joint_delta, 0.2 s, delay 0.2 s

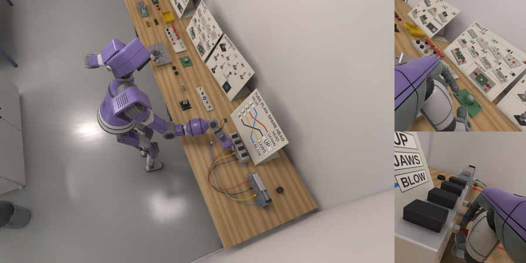R joints 43 12 10 73 -42 -70 85, 559 -484 40, 35 -27 -90, 0 -96 29, 1, tips 17 35 106, 18 57 108, 6 45 62, -10 43 56. L joints -39 38 26 139 -13 -31 133, 346 355 146, 80 -41 -44, -46 -89 -2, 16, tips 17 -25 106, 17 -69 108, 6 -43 74, -10 -40 66. Torso joints 499. Base. Camera 84 -970 1514, 18 41 -89, 93 -37 2

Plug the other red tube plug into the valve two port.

R494501501506502501498499t501509496i502489494m500500501r500500500 L500500500500500500500501t500501500i501500500m500500499r500500500 B500500500
